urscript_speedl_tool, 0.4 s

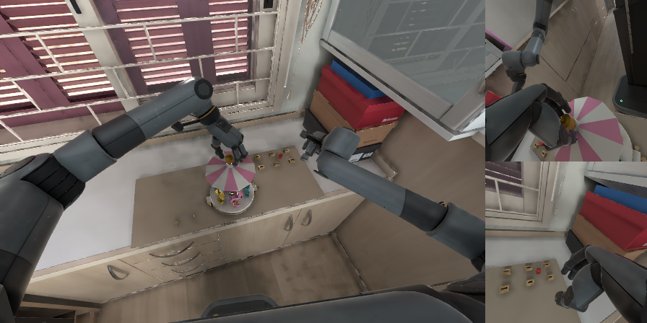R 233 546 486, -28 95 14, 44 0 90, 34, tips 16 22 124, 26 72 125, 6 72 124, -13 40 66. L -45 484 408, 0 100 1, -91 0 42, 34, tips 17 -22 123, 26 -72 125, 6 -73 124, -13 -40 66. Base. Camera 730, 0 78 63, 100 0 0

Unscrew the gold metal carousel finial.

speedl(in_tool([0.000, 0.000, 0.000, 0.00, 0.00, 0.00]), a=5) # right
rq_move(164) # right
set_thumb([0.000, 0.000, 0.000]) # right
set_index([0.000, 0.000, 0.000]) # right
set_middle([0.000, 0.000, 0.000]) # right
set_ring([0.000, 0.000, 0.000]) # right
speedl(in_tool([-0.003, 0.001, 0.001, 0.01, -0.01, 0.87]), a=5) # left
rq_move(206) # left
set_thumb([0.000, -0.021, 0.001]) # left
set_index([0.000, 0.011, 0.000]) # left
set_middle([0.000, 0.025, 0.001]) # left
set_ring([0.000, 0.000, 0.003]) # left
set_base([0.000, 0.000, 0.000])
